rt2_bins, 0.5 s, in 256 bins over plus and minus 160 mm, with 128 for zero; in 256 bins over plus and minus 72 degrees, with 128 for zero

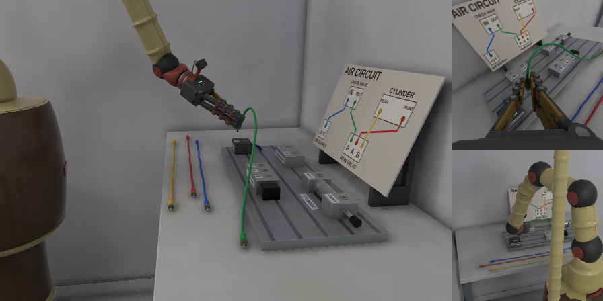R 677 -43 927, 61 -61 -50, -76 -63 -17, 12. Camera 322 -1012 1138, 30 91 -29, 95 -32 0

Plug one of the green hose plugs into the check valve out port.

0 182 89 118 97 119 147 255
